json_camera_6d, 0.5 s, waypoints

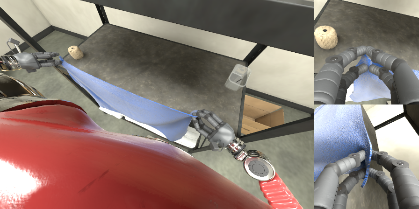R 170 46 467, -60 -60 52, 23 -76 -61, 0, tips 18 -6 147, 18 7 147, -18 6 147, -18 -5 147. L -537 -250 585, 49 -45 75, 87 32 -38, 0, tips 18 3 146, 18 -6 147, -18 -4 147, -18 12 145. Head 25 63. Camera 1425, 0 -45 -89
{"right": {"position": [0.170, 0.046, 0.467], "rotation": [-0.764, 0.249, -0.596, 0.227, -0.760, -0.609], "gripper": 0.000, "thumb": [0.018, -0.006, 0.147], "index": [0.018, 0.007, 0.147], "middle": [-0.018, 0.006, 0.147], "ring": [-0.018, -0.005, 0.147]}, "left": {"position": [-0.537, -0.250, 0.585], "rotation": [0.066, -0.838, -0.542, 0.868, 0.316, -0.383], "gripper": 0.000, "thumb": [0.018, 0.003, 0.146], "index": [0.018, -0.006, 0.147], "middle": [-0.018, -0.004, 0.147], "ring": [-0.018, 0.012, 0.145]}, "head": [0.428, 1.100]}

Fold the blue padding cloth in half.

{"right": {"position": [0.190, 0.007, 0.480], "rotation": [-0.862, 0.177, -0.475, 0.237, -0.687, -0.687], "gripper": 0.000, "thumb": [0.018, 0.027, 0.124], "index": [0.018, -0.038, 0.112], "middle": [-0.018, -0.039, 0.111], "ring": [-0.018, 0.040, 0.110]}, "left": {"position": [-0.514, -0.292, 0.603], "rotation": [0.131, -0.838, -0.531, 0.893, 0.332, -0.304], "gripper": 0.000, "thumb": [0.018, -0.027, 0.125], "index": [0.018, 0.038, 0.112], "middle": [-0.018, 0.038, 0.112], "ring": [-0.018, -0.029, 0.118]}, "head": [0.429, 1.100]}
